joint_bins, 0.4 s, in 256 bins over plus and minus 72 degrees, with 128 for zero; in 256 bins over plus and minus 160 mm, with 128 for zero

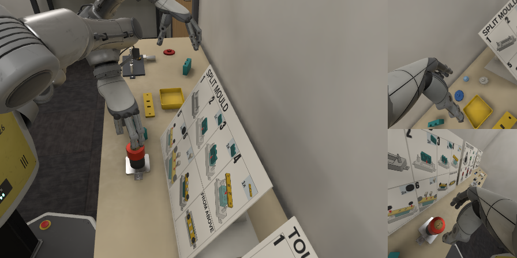R joints 138 16 -96 87 -63 100 -37, 411 129 145, 1 -1 -100, 55 -83 1, 79, tips 11 4 134, 26 98 136, 6 99 135, -11 43 71. L joints 33 95 11 120 94 -95 40, 493 461 245, 0 0 -100, -100 0 0, 104, tips 9 10 133, 25 -112 135, 7 -113 135, -11 -113 131. Torso joints 480. Camera 602 -385 625, -4 75 -66, 100 8 4

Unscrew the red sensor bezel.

128 124 127 124 131 130 132 194 128 128 128 128 128 128 128 128 128 128 128 128 128 128 128 128 128 128 128 255 128 128 128 128 128 128 128 128 128 128 128 128 128
